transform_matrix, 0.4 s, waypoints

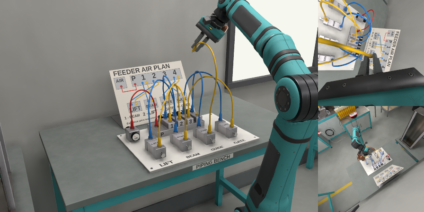R 476 67 402, 40 48 -78, 55 56 62, 12. Camera -724 596 623, 90 -27 -35, -29 -96 -3
matrix: -0.735 0.548 0.400 0.476 0.677 0.559 0.478 0.067 0.038 0.622 -0.782 0.402; gripper: 0.012

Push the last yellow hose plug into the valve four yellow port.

matrix: -0.372 0.926 0.057 0.519 0.810 0.294 0.507 0.028 0.453 0.234 -0.860 0.318; gripper: 0.000
